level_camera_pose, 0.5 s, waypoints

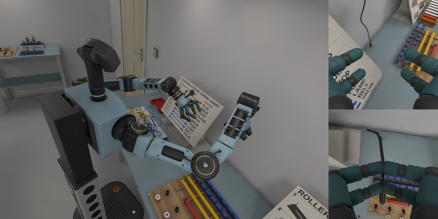R 402 546 612, 18 96 22, 61 6 -79, 0, tips 19 -4 108, 19 5 108, -19 5 108, -19 -7 108. L 218 542 724, 71 58 -41, -50 0 -87, 56, tips 19 36 119, 19 -36 119, -19 -36 119, -19 37 119. Base. Camera 862, 5 58 81, 100 -9 0
R600637403518596522561506421000t500500500i500500500m500500500r500500500 L555636431571558459450500413056t500500500i500500500m500500500r500500500 B500500500

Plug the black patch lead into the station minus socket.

R600612409524586545587502451000t500512489i500483482m500483482r500517483 L555636431571558459450500413057
